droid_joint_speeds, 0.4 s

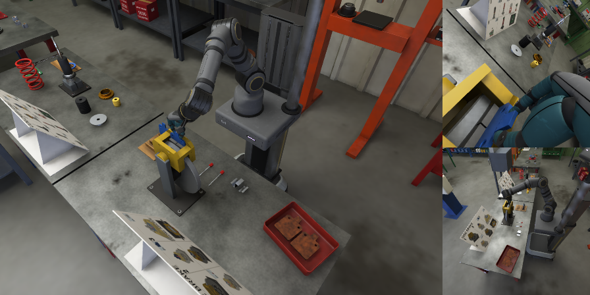R joints 23 24 48 90 -51 93 122, 476 2 296, 0 0 -100, -1 -100 0, 12, tips 14 22 104, 13 56 105, 5 37 53. Torso joints 530. Base. Camera 904 569 987, -51 -44 -74, -65 76 0

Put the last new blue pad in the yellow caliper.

[0.00, 0.00, 0.00, 0.00, 0.00, 0.00, 0.00, 0.75, -0.003, -0.011, 0.000, 0.000, 0.013, 0.000, 0.000, -0.002, 0.020, 0.000, 0.000, 0.000, 0.000]
